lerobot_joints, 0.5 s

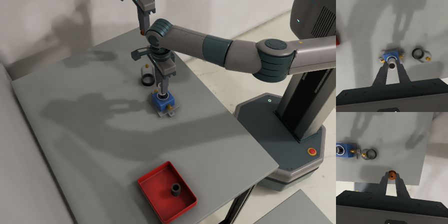R joints 98 47 -91 87 -85 96 -143, 666 -344 158, 0 0 -100, 4 -100 0, 24. L joints 99 -4 -103 53 -75 84 57, 714 -80 108, 0 0 -100, 3 -100 0, 30. Torso joints 684. Camera 1019 608 1041, -24 -51 -82, -90 44 0
{"right_j1.pos": 98.3, "right_j2.pos": 47.0, "right_j3.pos": -90.7, "right_j4.pos": 86.6, "right_j5.pos": -84.9, "right_j6.pos": 95.7, "right_j7.pos": -142.6, "right_grip.pos": 19, "left_j1.pos": 98.6, "left_j2.pos": -3.7, "left_j3.pos": -103.2, "left_j4.pos": 53.4, "left_j5.pos": -75.0, "left_j6.pos": 84.2, "left_j7.pos": 57.4, "left_grip.pos": 23, "t1.pos": 684.0}

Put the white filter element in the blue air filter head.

{"right_j1.pos": 98.3, "right_j2.pos": 47.0, "right_j3.pos": -90.7, "right_j4.pos": 86.6, "right_j5.pos": -84.9, "right_j6.pos": 95.7, "right_j7.pos": -142.6, "right_grip.pos": 11, "left_j1.pos": 98.3, "left_j2.pos": -3.2, "left_j3.pos": -103.4, "left_j4.pos": 54.6, "left_j5.pos": -75.3, "left_j6.pos": 83.7, "left_j7.pos": 58.0, "left_grip.pos": 16, "t1.pos": 684.0}
